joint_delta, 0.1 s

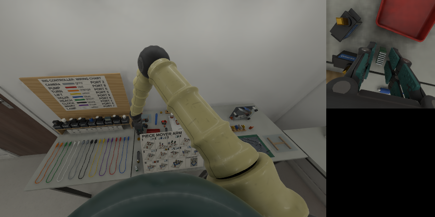R joints 111 -23 18 88 -23 -24 139, 681 145 33, 0 -1 -100, -100 1 0, 29. Torso joints 784. Base. Head -5 45. Camera 131 -7 855, 70 -6 -71, -9 -100 0

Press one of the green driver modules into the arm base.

R495496496497501505501500 B500500500 E500500
